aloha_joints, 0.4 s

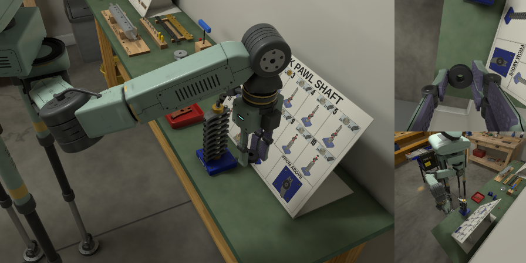R joints 71 109 -76 72 -75 109 -115, 708 -305 204, 0 0 -100, 86 52 0, 32. Torso joints 619. Base. Camera 545 -843 761, 7 74 -67, 100 -9 0
[1.241, 1.910, -1.321, 1.259, -1.304, 1.897, -2.008, 0.27, 0.619, 0.000, 0.000, 0.000]

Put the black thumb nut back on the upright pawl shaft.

[1.231, 1.922, -1.238, 1.309, -1.291, 1.962, -2.470, 0.25, 0.619, 0.000, 0.000, 0.000]
